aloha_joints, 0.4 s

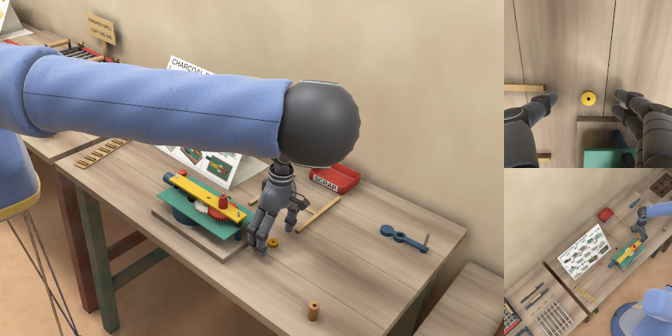R joints 99 59 -123 113 -67 -4 -46, 627 -412 30, -4 0 -100, -99 -13 4, 96, tips 0 -64 177, 15 55 178, -15 54 178. Torso joints 757. Base. Camera -59 -1086 889, 55 62 -56, 76 -65 4
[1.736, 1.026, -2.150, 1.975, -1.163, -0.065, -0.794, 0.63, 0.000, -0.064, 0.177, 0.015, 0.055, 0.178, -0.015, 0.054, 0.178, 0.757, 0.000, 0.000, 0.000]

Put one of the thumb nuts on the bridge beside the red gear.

[1.689, 1.021, -2.131, 1.951, -1.150, -0.081, -0.810, 0.42, 0.000, -0.049, 0.177, 0.015, 0.035, 0.162, -0.015, 0.034, 0.161, 0.760, 0.000, 0.000, 0.000]
